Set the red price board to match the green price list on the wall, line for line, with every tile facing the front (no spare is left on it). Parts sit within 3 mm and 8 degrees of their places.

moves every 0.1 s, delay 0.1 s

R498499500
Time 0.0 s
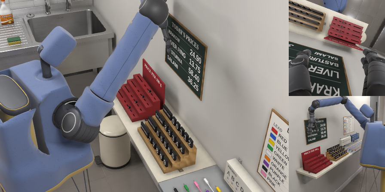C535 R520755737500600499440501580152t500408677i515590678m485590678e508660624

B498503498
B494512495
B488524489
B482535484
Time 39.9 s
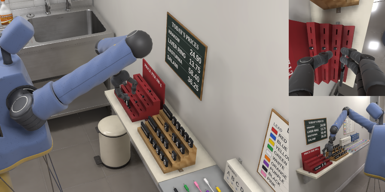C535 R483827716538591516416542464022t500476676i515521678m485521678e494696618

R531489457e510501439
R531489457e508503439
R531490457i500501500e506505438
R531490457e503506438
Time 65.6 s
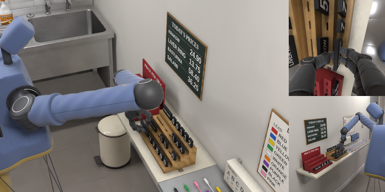C535 R501841664538591516416541464007t500485675i515514678m485515677e502714559

R491457518e489470511
R488463533499500501500e493472529
R486476545499500502500e498480545
R485487553498500503500e502487554
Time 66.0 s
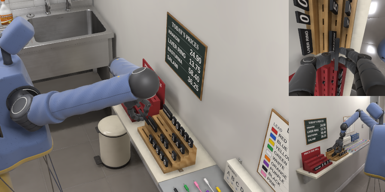C535 R498826674537591515416540464007t500485675i515514678m485515677e499702572

R485493554498500505500e502492554
R484494553498500506500e501496552
R484494553498500506500e499498550
R484494553498500506500e498501550
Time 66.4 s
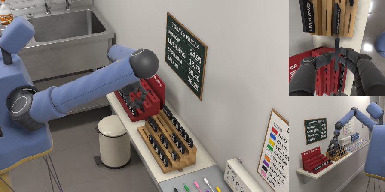C535 R491823696531594512413533463007t500485675i515514678m485515677e498698596

R484495554498500507500e497503549
R485494554498500507500t500510496m500489496e496504548
R485495553498500507500e495506548
R485495553498500506500e493506547
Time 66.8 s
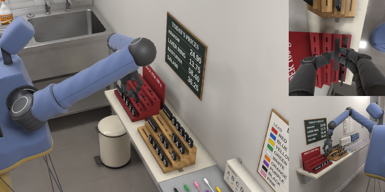C535 R485821719521597508410523462007t500485675i515514678m485514677e496698618

R485495553498499506500e491507548
R484494553498499506500e489508548
R484495553498500505500e488509548
R485501553499500505500e487512549
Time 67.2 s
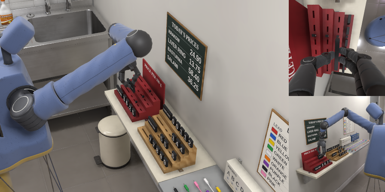C535 R479820741512599504409512461007t500485675i515514678m485514677e490701639

R485507551499500504500
R488517540
R492526526
R496525512
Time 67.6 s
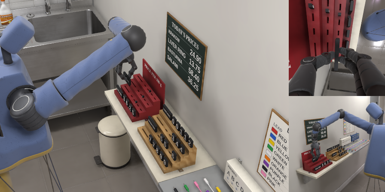C535 R473825760507600501408507461007t500485675i515514678m485514677e486708656

R499519503
R499509499
hold
hold
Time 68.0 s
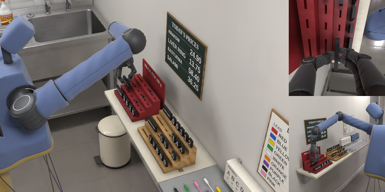C535 R473832762507600502408508461007t500485675i515514678m485514677e487711657

hold
R500501500500501502500
R501503499499502504500
R501505499
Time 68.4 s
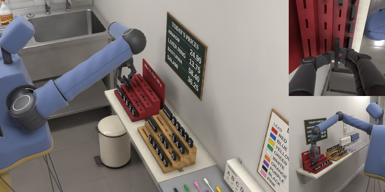C535 R473833762506600502408506462007t500485675i515514678m485514677e488713657

R500506500500500501500
R499505501
R498505500
R498505500
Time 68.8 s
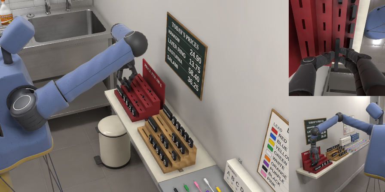C535 R474835762504600502407504462007t500485675i515514678m485514677e489715657

R499505500
R499502501
hold
hold
